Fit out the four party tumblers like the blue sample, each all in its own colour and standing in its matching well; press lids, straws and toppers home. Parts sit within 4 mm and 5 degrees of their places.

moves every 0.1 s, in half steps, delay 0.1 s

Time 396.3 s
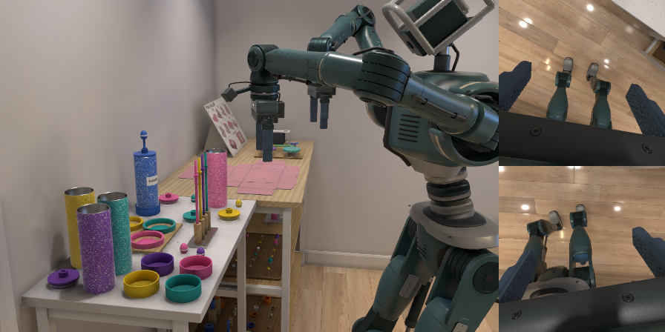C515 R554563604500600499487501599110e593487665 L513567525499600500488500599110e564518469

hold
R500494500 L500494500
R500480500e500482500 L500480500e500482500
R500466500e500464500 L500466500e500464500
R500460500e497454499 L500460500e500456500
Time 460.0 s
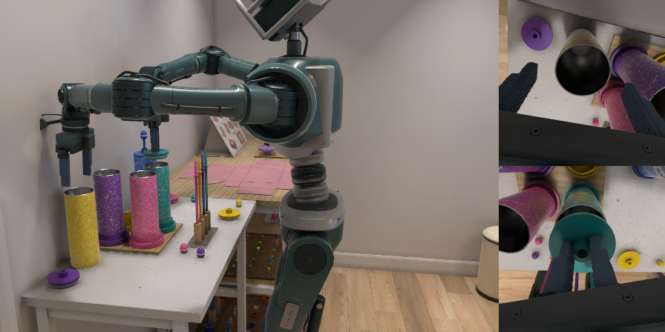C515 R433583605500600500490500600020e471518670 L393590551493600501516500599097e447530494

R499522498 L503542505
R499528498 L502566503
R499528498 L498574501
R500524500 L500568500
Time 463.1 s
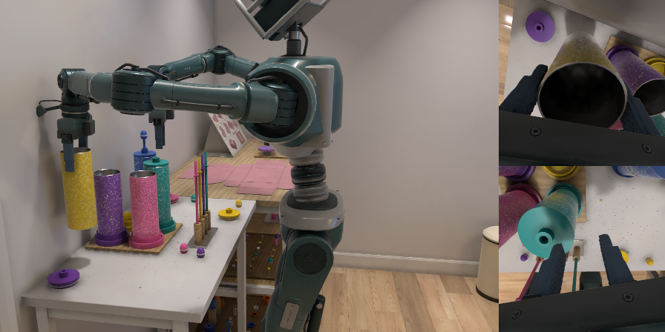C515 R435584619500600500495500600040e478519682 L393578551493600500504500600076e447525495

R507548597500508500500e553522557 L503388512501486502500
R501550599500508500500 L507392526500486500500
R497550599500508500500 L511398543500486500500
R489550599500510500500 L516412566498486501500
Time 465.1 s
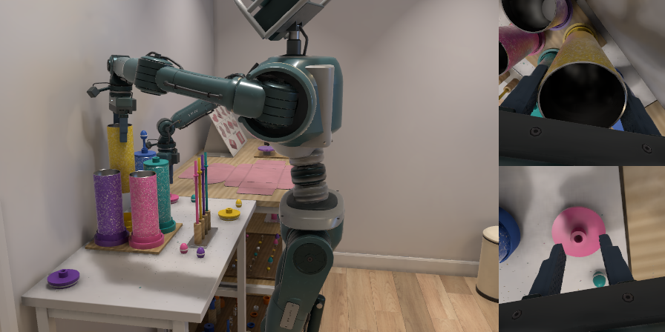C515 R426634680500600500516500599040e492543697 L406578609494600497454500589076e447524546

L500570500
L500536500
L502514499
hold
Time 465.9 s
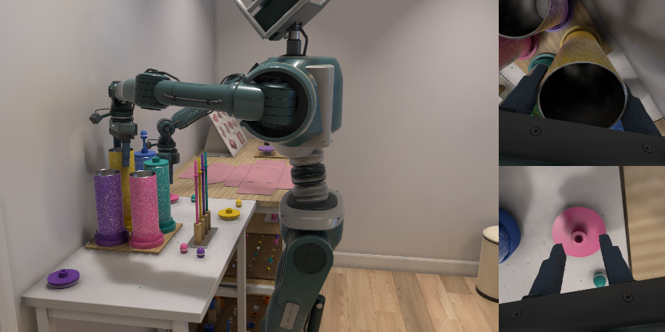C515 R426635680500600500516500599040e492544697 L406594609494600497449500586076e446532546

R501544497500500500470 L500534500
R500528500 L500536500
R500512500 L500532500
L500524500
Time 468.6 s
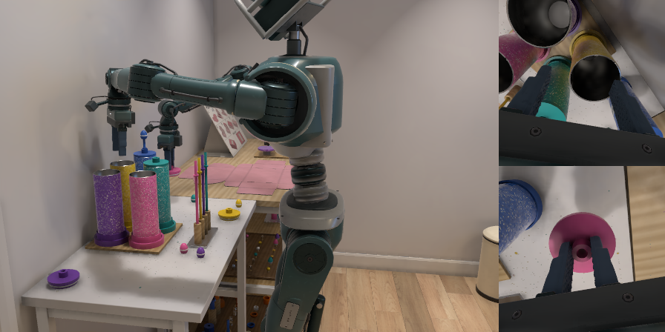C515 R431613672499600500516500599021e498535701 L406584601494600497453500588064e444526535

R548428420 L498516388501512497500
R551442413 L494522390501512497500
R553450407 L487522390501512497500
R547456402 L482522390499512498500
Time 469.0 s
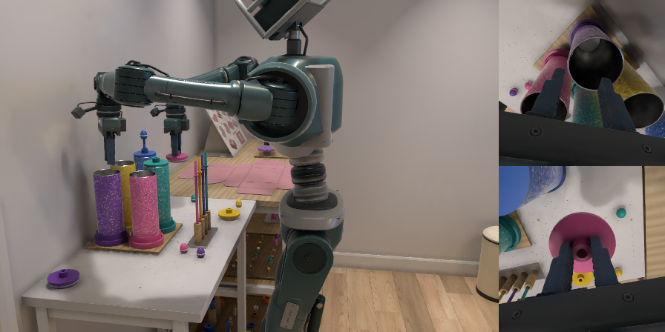C515 R441598656499600500516500599021e500528702 L406586577495600498461500592040e443526512

R542456398 L478522391499512498500
R528456395e451464460 L473524394501510497500
R517456392 L467524393501510497500e523510436
R501454393 L462528396501512497500e520510449
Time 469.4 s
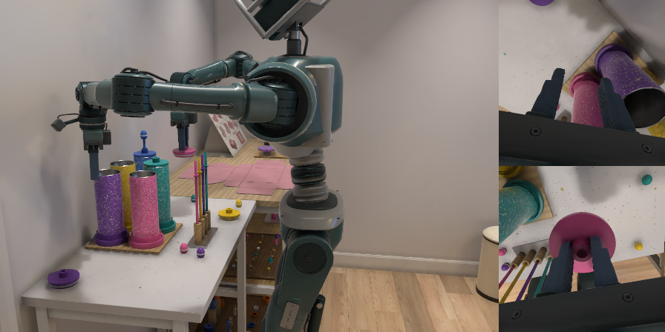C515 R449588636499600500516500599021e493522697 L401591555496600499469500595040e447529494

R486454393499500498500 L460532400499512498500
R474456396 L464552409499512498500
R462456396 L467570422502512499500
R453458400 L473590439502512499500
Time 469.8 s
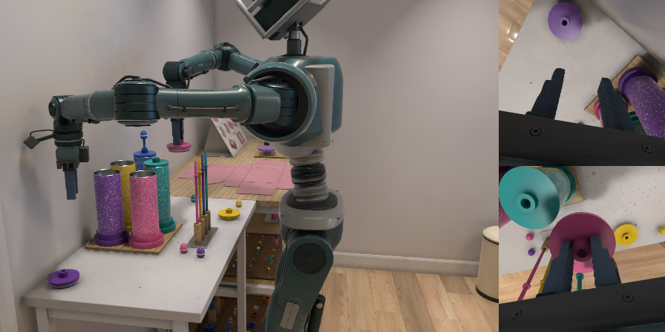C515 R447579614500600500516500599021e479515682 L394598534498600499477500597040e450532485

R448464403 L480600453499510498500
R443474403 L488608470499512498500
R442488404e461498397 L493606481500512500500
R449516416e467510407 L496592490500508500500
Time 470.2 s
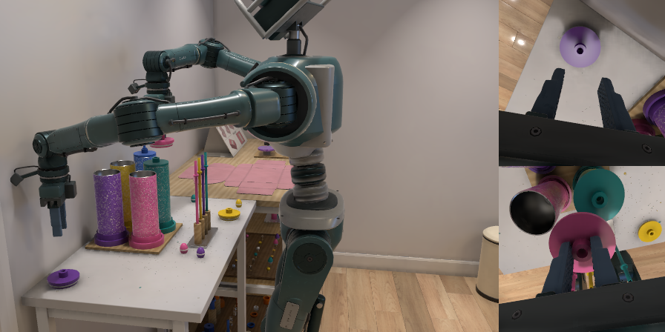C515 R437572593501600500516500599021e468512662 L389618524500600500485500599040e451542485

R460544433e474522426 L498570497
R475560461 L498538501
R487558482 L500514500
R495542496 L500500500
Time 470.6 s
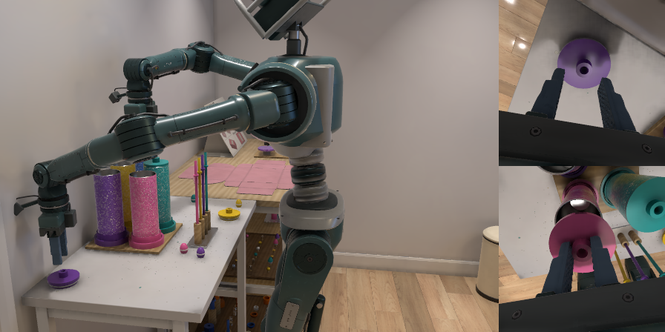C515 R429578578501600500516500599021e463516646 L389633523500600500489500599040e450550489

hold
hold
L500500500500502500500
hold
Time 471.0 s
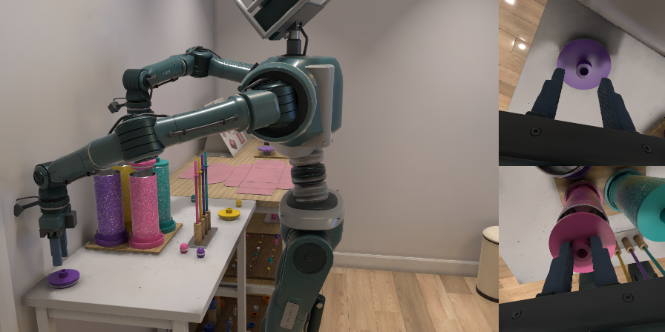C515 R429584577500600499516501599021e462519645 L389634523500600500489500599040e450550489

L500500500500500500500
hold
hold
R498510501 L499516503
R498520501 L499536506
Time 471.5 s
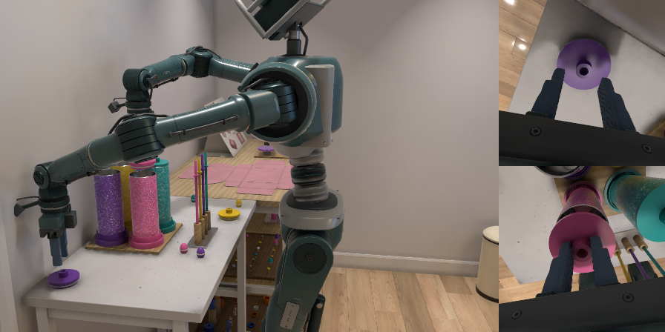C515 R429584578500600499516501599021e462519646 L389634523500600500489500599040e450550489

R499528503 L499550506
R501528502 L499550503500500500470
R500524500 L500534500
R499520498
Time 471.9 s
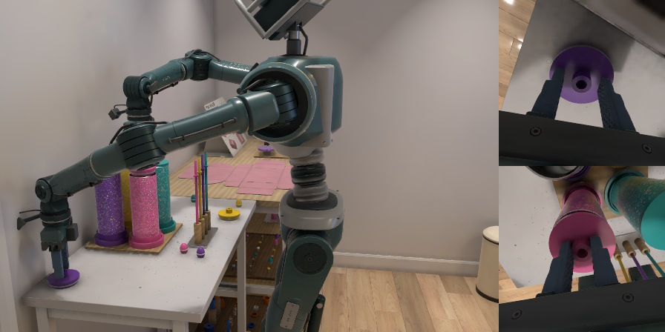C515 R429589578500600499516501599021e462521646 L389643523500600500489500599035e449555493

R500520500 L500502500
R501520502
R501514502
R501514502502500499500
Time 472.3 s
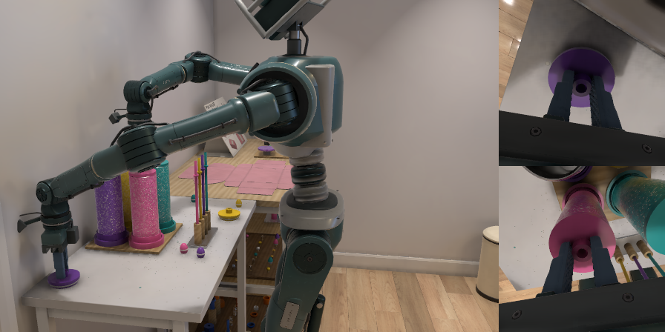C515 R429591578499600499516501599021e461523645 L389644523500600500489500599020e449556494

hold
hold
R501508502
R500504500500500500514
R500502500500500500513
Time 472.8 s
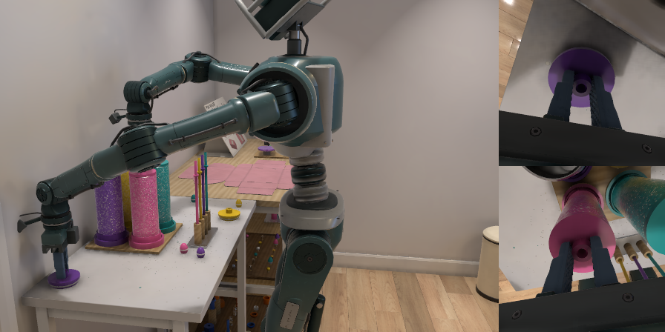C515 R429592578500600500516500599021e461523645 L389644523500600500489500599020e449556494

hold
hold
R501496502 L500498500
R501478502 L500480500
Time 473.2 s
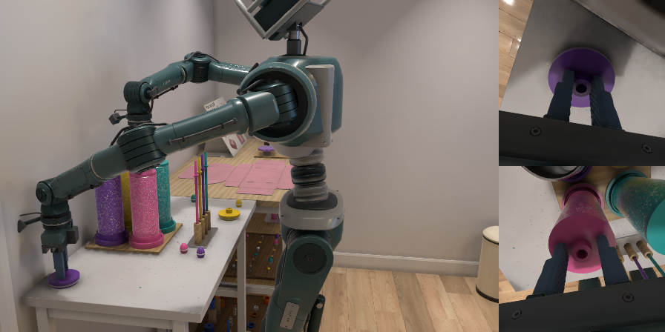C515 R429592578500600500516500599034e461523645 L389644523500600500489500599020e449556494

R504458502500496500500 L501454502500502500500
R519450512500482500500 L502424503500506500500
R534452524500468500490 L504402507500510500500
R546462532500462500500 L506390513500512500500e503440472
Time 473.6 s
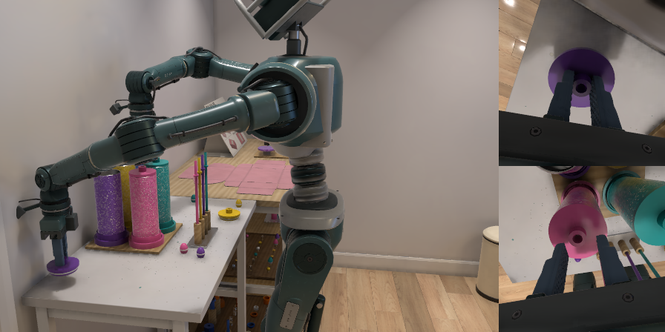C515 R431584579500600500508500600033e462520647 L389633524500600500492500600020e450551490

R553470535500460500500 L510392520500510500500e503440479
R557476537502460499500 L515394528501510497500
R557480537502460499500 L522398538501510497500
R557486537502460499500 L529410553499512498500
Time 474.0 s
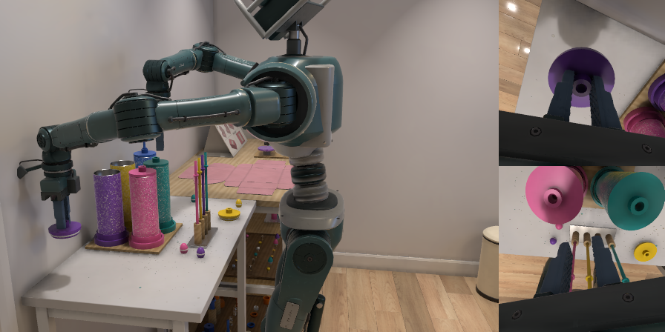C515 R442577587499600500479500598024e466515658 L391610528500600500500500600020e451539485

R558486539499460498500e525488550 L535420566500512500500
R559486541499460498500 L539432580500512500500
R559488541500460500500 L537438588500510500500
R558492539502460499500 L530444592500510500500
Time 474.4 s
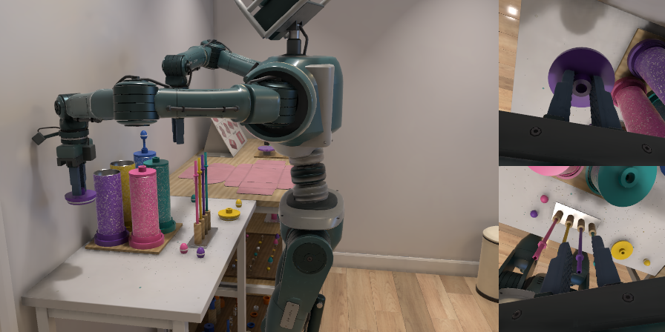C515 R454575595500600499452500588024e471513668 L399594543499600500508500600020e450532487

R558496539502460499500 L521444593502510499500
R558502539502460499500 L514444593502512499500
R557508537500462500500 L506444596500512500500
R542522528499474498500 L500450597500510500500e483470589
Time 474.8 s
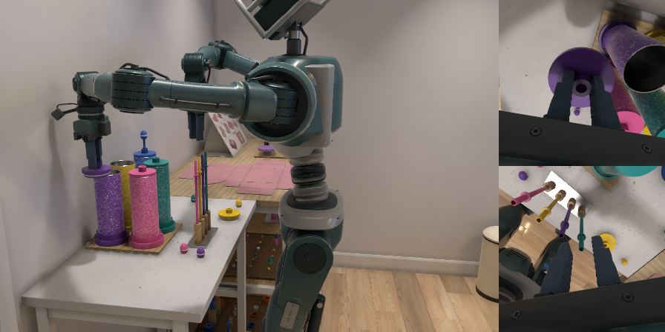C515 R466574603499600500429500570024e476514677 L403583562500600500516500599020e446527498

R526530519499486498500 L497460596500510500500
R513524509502494499500 L495486581500510500500
L495516560500508500500
L498538534
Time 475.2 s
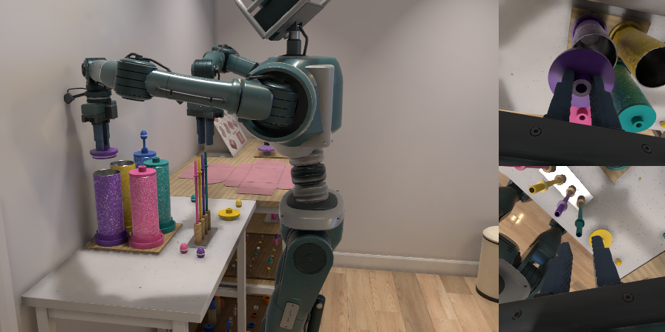C515 R471578607500600500422500563024e479518682 L402577580500600499523501597020e443522516

L498542515
L499530503
hold
L500500500
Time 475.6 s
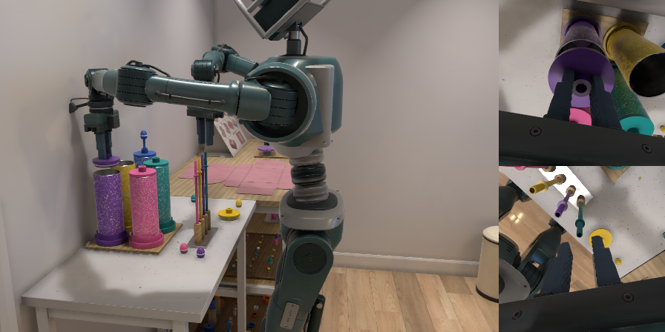C515 R471578607500600500422500563024e479517682 L402584583500600500524500597020e442526520

hold
R499502498 L500502500
R497514495 L499512498
R495530492e490508492 L499522498
R496548493 L497526499
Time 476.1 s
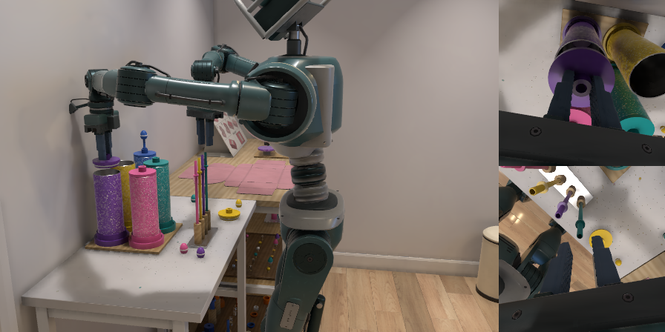C515 R470579606500600500422500563024e478518682 L402584583500600500524500597020e442527520

R498560497 L498526501
R500556500 L500524500
R500540500500500500476 L500520500
R500522500 L500520500
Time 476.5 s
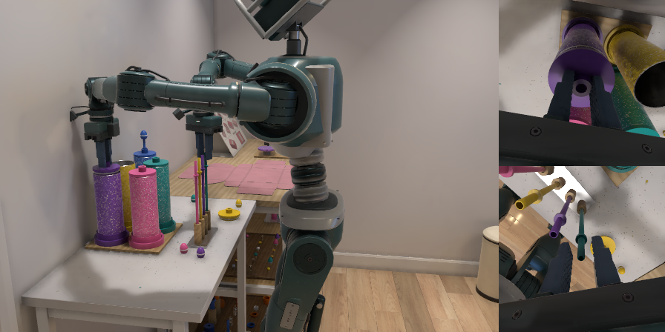C515 R470590605500600500422500563024e476523680 L402590583500600500524500597020e442529520

L500518500
hold
hold
hold
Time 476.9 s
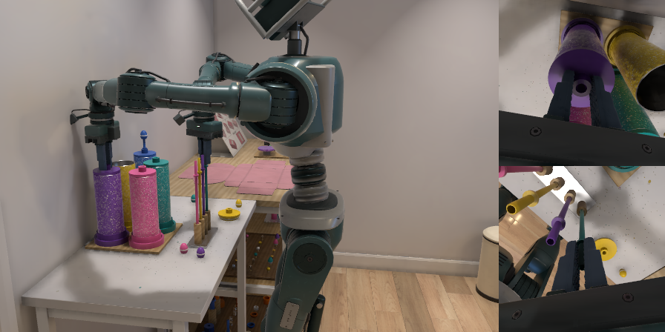C515 R470593605500600500422500563007e475525680 L402591583500600500523500597020e442530520

L500514500
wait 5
R496500500
hold
hold
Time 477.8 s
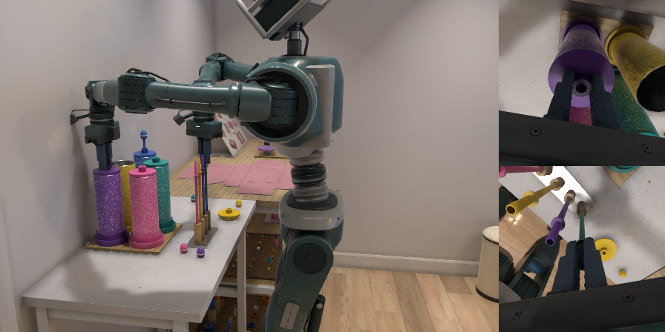C515 R470593605500600500422500563007e475525680 L402592583500600500523500597020e442530520

hold
L498502501
hold
hold
R500500500 L500502500
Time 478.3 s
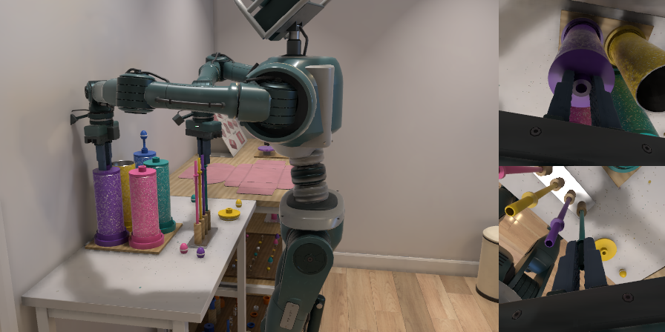C515 R470593605501600500422500563007e475525680 L401591583500600500523500597020e442530521

hold
L500500500
hold
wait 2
L498500501500500500515
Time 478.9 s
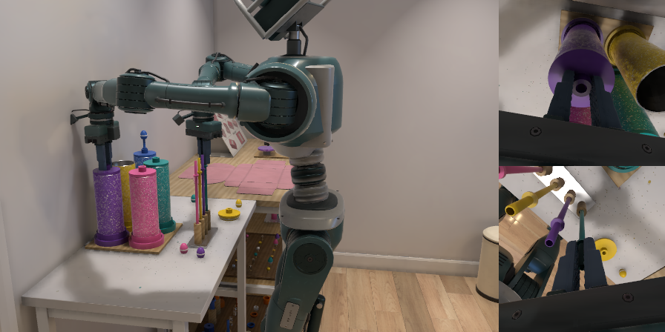C515 R470593605500600500422500563007e475525680 L401591583500600500524500597020e442530520

L498500501500500500514
L500500500
hold
R500498500 L500498500
R500480500 L502488499
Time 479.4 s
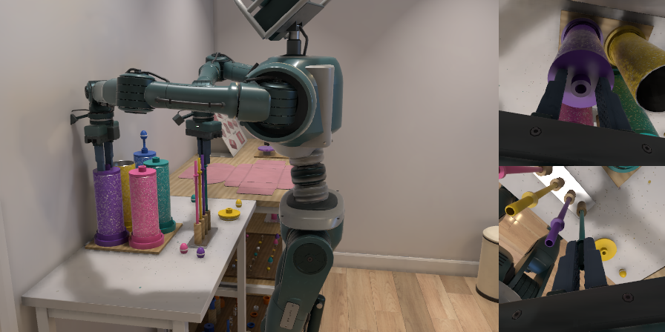C515 R470593605500600500422500563007e475525680 L401591583500600500524500597034e442530521

R500456500 L504474495
R500428500 L510460482
R500406500500502500500 L520456464500500500490
R500396500500508500500 L531462437
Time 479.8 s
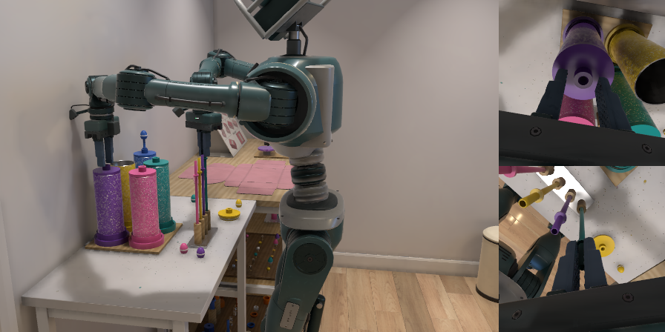C515 R470585605500600500422500563007e476521680 L402587582500600499524501597034e442528518

R497400499500518500500e522444500 L542476417
R490404499500528500500e521444496 L547488406
R485408498500534500500e517452494 L546496409
R476412499499536498500e512458490 L538498426
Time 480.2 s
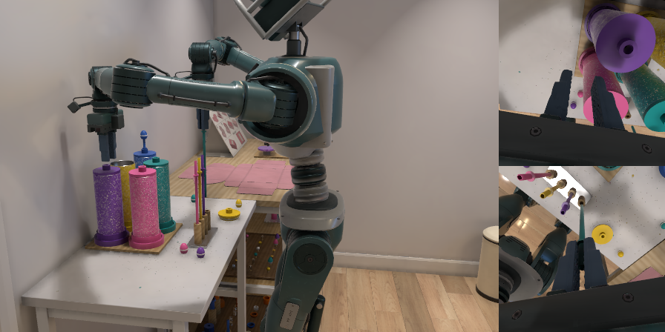C515 R469564606500600500430500572007e481510681 L410581567499600500524500597024e445524500

R467416500499538498500e509462485 L528500447
R453420501500538500500e506464480 L513502473
R445428499500536500500e503466475 L504502491
R435434499500536500500
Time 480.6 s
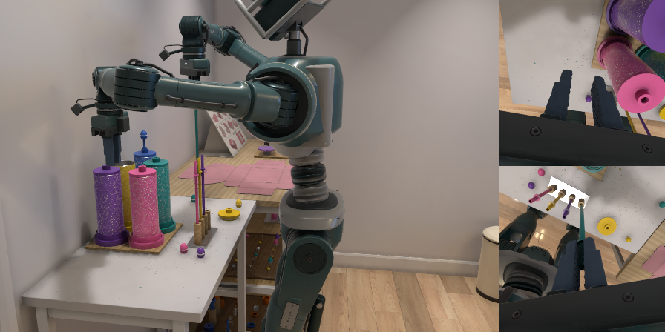C515 R462546605500600500452501588007e483501678 L416581555499600500523500597024e450524488

R429442500500536500500
R425448501501536502500
R422454500501538502500
R421464498501536502500
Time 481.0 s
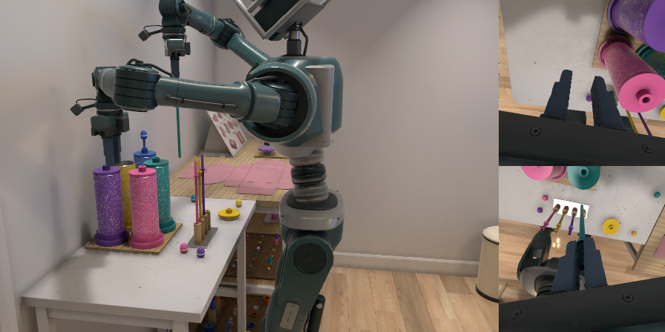C515 R448533605501600500476501597007e481496671 L416581555500600500524500597024e450524488

R426478499500530500500
R448502500500518500500e488498474
R469522500499508503500
R488520500
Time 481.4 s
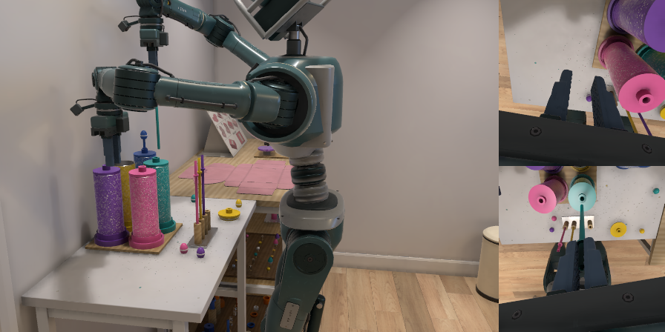C515 R433529605501600500497500600007e478495663 L416581555500600500524500597024e450524488

hold
R500500500500500500500
hold
R500502500
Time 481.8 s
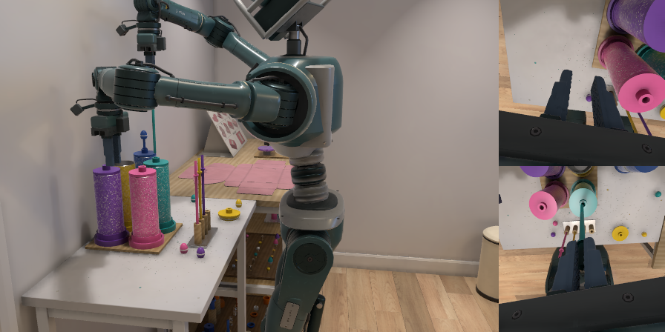C515 R432531605500600500498500600007e478495663 L416581555500600500524500597024e450524488

R501508502
R502512503
R502516503
R501518502
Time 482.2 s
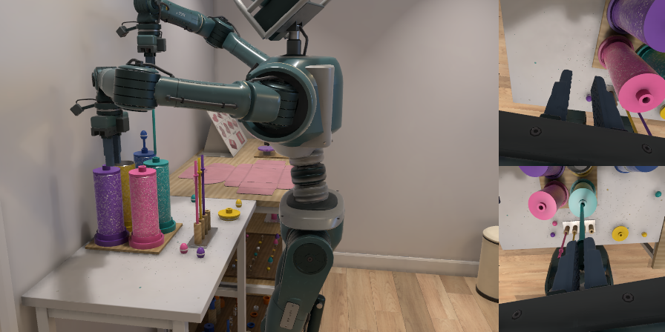C515 R432533605500600500498500600007e477496664 L416581555500600500524500597024e450524488

R501518502
R500516500
R500510500
hold
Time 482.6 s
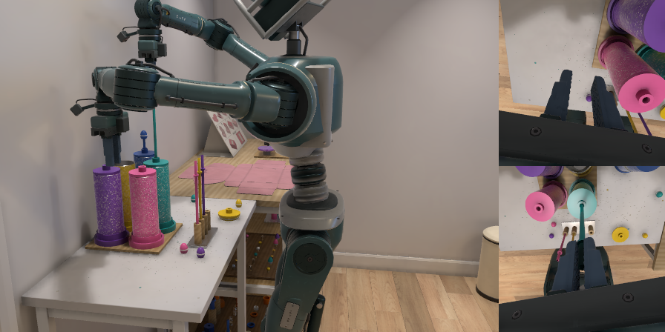C515 R432536605500600500498500600007e477497665 L416581555500600500524500597024e450524488

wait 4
R502498499
hold
hold
hold
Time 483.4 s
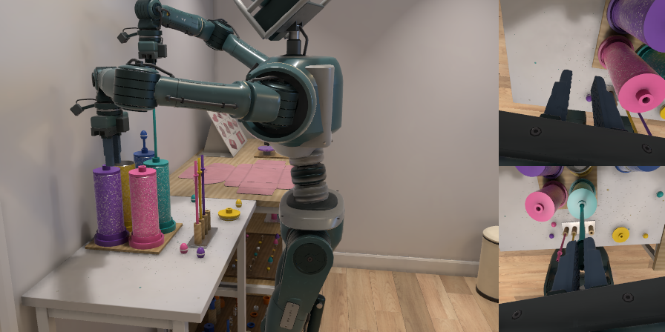C515 R432537605500600500498500600007e477498665 L416581555500600500524500597024e450524488

R500520500
R500542500
R500572500
R500592500
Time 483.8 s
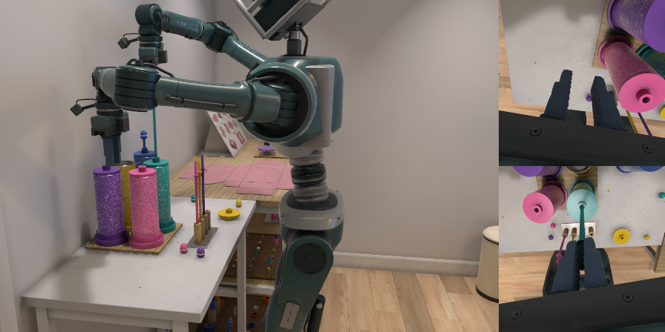C515 R432542605500600500498500600007e477499666 L416581555500600500524500597024e450524488

R500602500e488538515
R500604500e489538512
R500604500e486540509
R500604500e485544507
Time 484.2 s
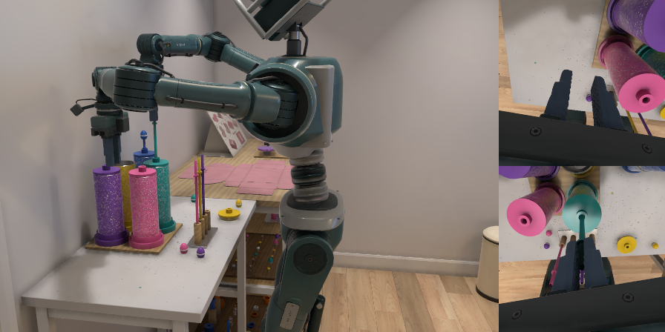C515 R433563605500600500498500600007e474507669 L416581555500600500524500597024e450524488

R500596500e486540504
R500582500500502500500
R500558500
R500538500
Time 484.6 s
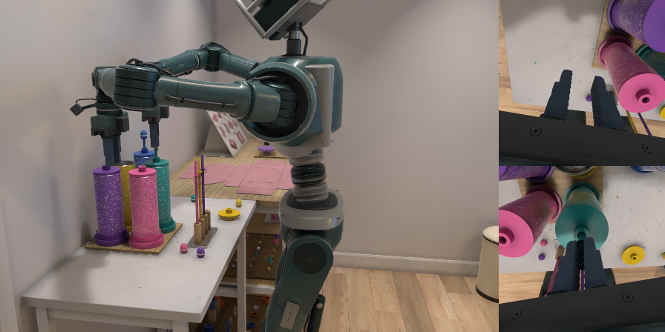C515 R433582605500600500499500600007e471516670 L416581555500600500524500597024e450524488

R500524500
R500520500
R500512500
hold
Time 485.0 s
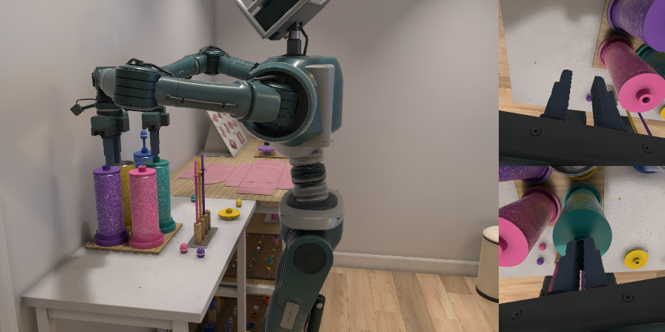C515 R433586605500600500499500600007e470518670 L416581555500600500524500597024e450524488

hold
R498500501
L500500500
hold
hold
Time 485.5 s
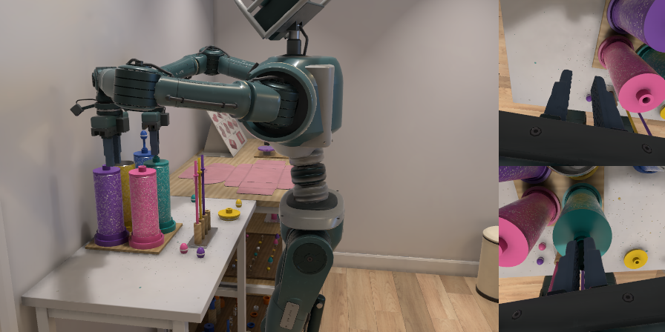C515 R432586605500600500499500600007e470519670 L416581555500600500524500597024e450524488

R500502500500500500514
R500502500500500500513
hold
hold
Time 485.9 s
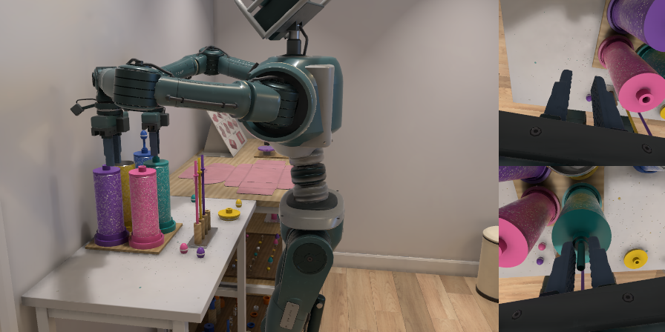C515 R432586605500600500499500600020e470519670 L416581555500600500524500597024e450524488

R500498500
R500482500
R503462501500500500520
R507442503 L504488502500504500500
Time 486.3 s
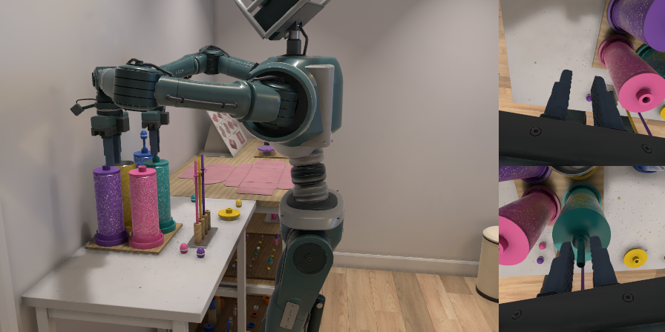C515 R432584605500600500499500600020e470518670 L416581555500600500524500597024e450524488

R514430508500498500500 L510472508500508500500
R533452519 L529464524500518500500
R554490532500498500500 L549466540500526500500
R568530544500498500500 L562474553500534500500
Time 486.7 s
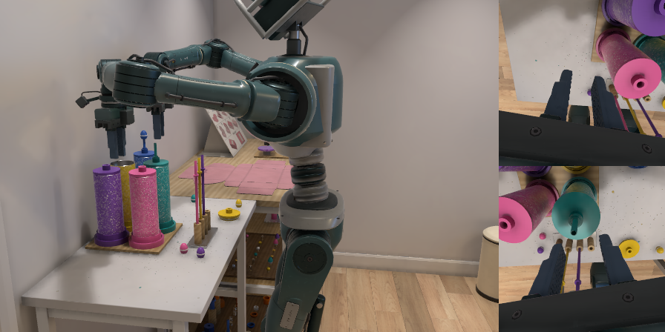C515 R437573608500600500498500600040e474513673 L420575558500600500532500595024e450522489

R576558549500496500500e539516558 L567482557500536500500
R578576548501496497500 L570490558500536500500
R576580544 L571494557500538500500
R573582544500498500500 L571496557500538500500
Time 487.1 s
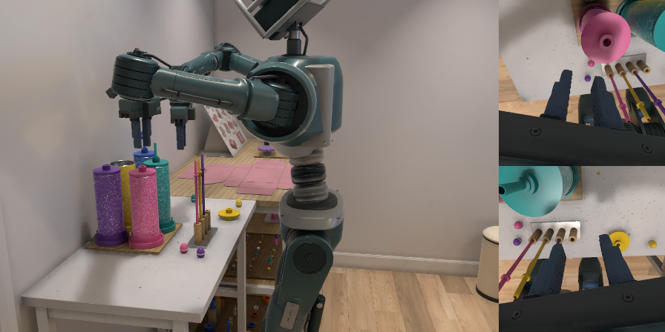C515 R453585618500600500495500600040e482516685 L434572570499600500555501583024e448519495

R573584544500496500500 L570498558499536498500e489486550
R570586543 L570500558499536498500
R569588541502496499500 L570500558502536499500
R568590540 L571502559502538499500
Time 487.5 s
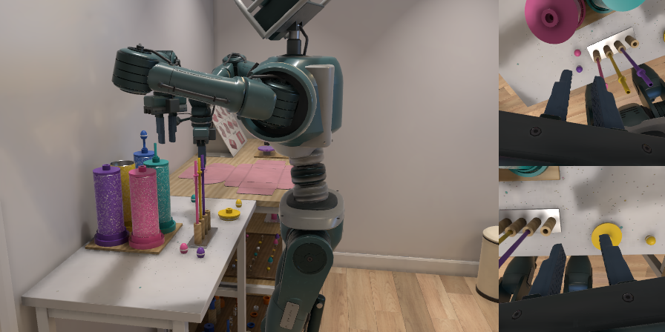C515 R467603627500600500494500600040e490525695 L449571582500600499575501566024e446517505

R565588539500496500500e541544531 L570506558500536500500
R563592540e542544528 L569514556500536500500
R560592538500498500500e544552524 L565520554500534500500
R546582528500498500500e540560518 L549528540502526499500
